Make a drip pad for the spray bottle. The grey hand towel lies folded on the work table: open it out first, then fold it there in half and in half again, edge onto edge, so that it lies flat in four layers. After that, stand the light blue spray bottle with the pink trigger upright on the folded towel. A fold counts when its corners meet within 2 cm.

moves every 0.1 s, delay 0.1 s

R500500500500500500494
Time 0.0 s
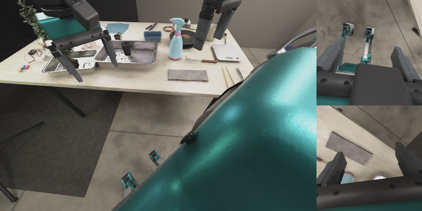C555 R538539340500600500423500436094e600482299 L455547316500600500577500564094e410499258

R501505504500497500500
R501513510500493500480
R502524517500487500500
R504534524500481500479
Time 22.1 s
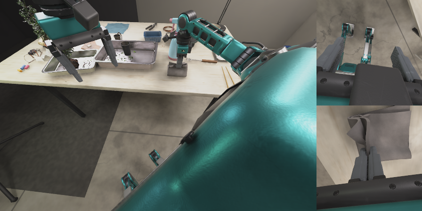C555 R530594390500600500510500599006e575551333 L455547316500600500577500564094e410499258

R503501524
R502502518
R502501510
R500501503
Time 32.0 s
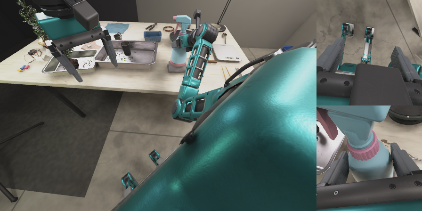C555 R529572405473553580595500532078e525587307 L455547316500600500577500564094e410499258

R500513499
R500511499
R500509500
hold
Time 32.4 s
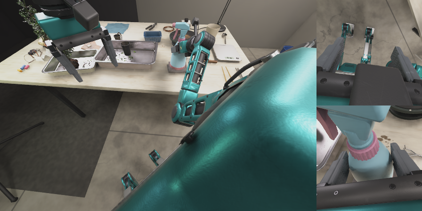C555 R529578405473553580595500532078e524589303 L455547316500600500577500564094e410499258

hold
R500501500
hold
R500502500500500500516
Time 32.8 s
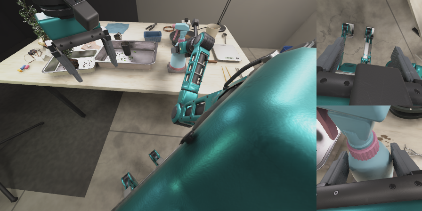C555 R529578405473553580595500532078e524589302 L455547316500600500577500564094e410499258

hold
hold
hold
R501499499
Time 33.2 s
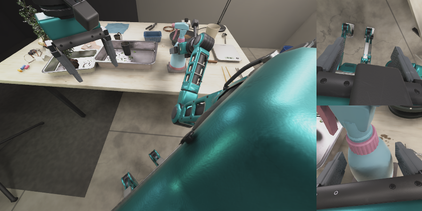C555 R529579405473553580595500532094e524589302 L455547316500600500577500564094e410499258

R503495493
R505490485
R507485478e505504494
R508480475
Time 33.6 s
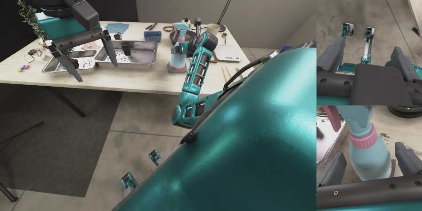C555 R531576401473553580595500532094e524590301 L455547316500600500577500564094e410499258

R509476473
R509474473
R508478478
R506485486
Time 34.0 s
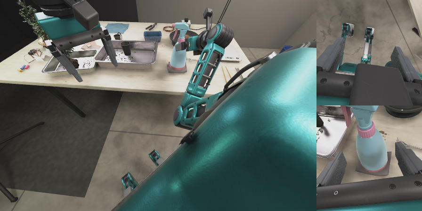C555 R535565389473553580595500532094e526590300 L455547316500600500577500564094e410499258

R503493494
R501498498
hold
hold
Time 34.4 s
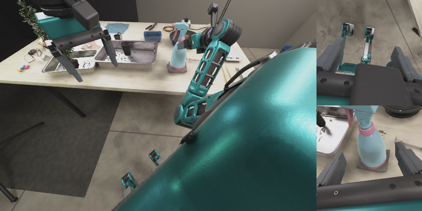C555 R536562386473553580595500532094e527590302 L455547316500600500577500564094e410499258

hold
hold
hold
hold
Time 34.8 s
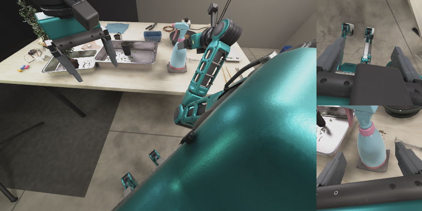C555 R536562386473553580595500532094e527590302 L455547316500600500577500564094e410499258

hold
hold
hold
hold
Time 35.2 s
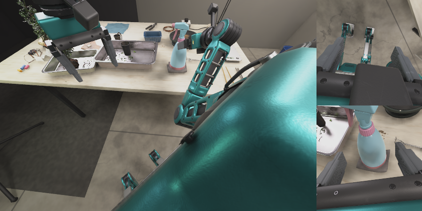C555 R536562386473553580595500532094e527590302 L455547316500600500577500564094e410499258

done
